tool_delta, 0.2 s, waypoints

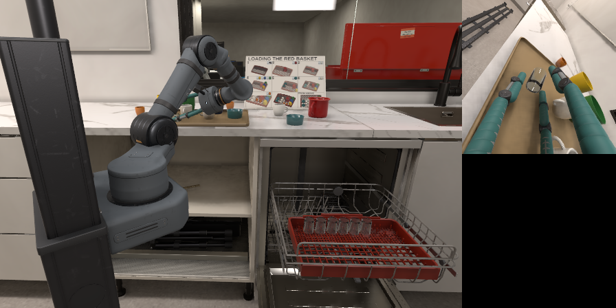R -227 217 1133, -89 35 28, -34 -94 10, 59. Base. Camera 958, 0 33 94, 100 0 0

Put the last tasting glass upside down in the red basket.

R500499503500500500460 B500500500
